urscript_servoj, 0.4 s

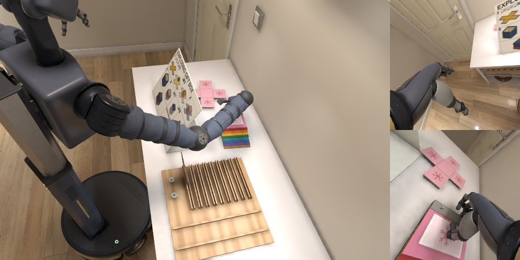R joints 48 31 -29 52 67 -67 -52, 667 -314 34, 0 -5 -100, 68 74 -4, 22, tips 17 21 107, 17 72 108, 6 43 72, -10 40 62, -22 40 57. L joints 61 124 -40 142 102 -59 30, 317 374 342, 0 0 -100, -100 0 0, 96, tips 15 12 123, 21 -106 124, 4 -106 125, -13 -107 122, -28 -104 102. Torso joints 719. Base. Camera -168 -729 1002, 50 38 -78, 66 -75 6
servoj([0.8372, 0.5332, -0.5057, 0.9109, 1.1633, -1.1692, -0.9076]) # right
rq_move(196) # right
set_thumb([0.017, 0.021, 0.107]) # right
set_index([0.017, 0.072, 0.108]) # right
set_middle([0.006, 0.043, 0.072]) # right
set_ring([-0.010, 0.040, 0.062]) # right
set_little([-0.022, 0.040, 0.057]) # right
servoj([1.0583, 2.1688, -0.7062, 2.4776, 1.7723, -1.0228, 0.5221]) # left
rq_move(0) # left
set_thumb([0.015, 0.012, 0.123]) # left
set_index([0.021, -0.106, 0.124]) # left
set_middle([0.004, -0.106, 0.125]) # left
set_ring([-0.013, -0.107, 0.122]) # left
set_little([-0.028, -0.104, 0.102]) # left
set_torso([0.719])
set_base([0.000, 0.000, 0.0000])

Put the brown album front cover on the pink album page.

servoj([0.8386, 0.5351, -0.5055, 0.9155, 1.1631, -1.1725, -0.9040]) # right
rq_move(195) # right
set_thumb([0.016, 0.021, 0.107]) # right
set_middle([0.006, 0.044, 0.073]) # right
set_ring([-0.010, 0.040, 0.066]) # right
set_little([-0.021, 0.039, 0.059]) # right
set_base([0.000, 0.000, 0.0004])
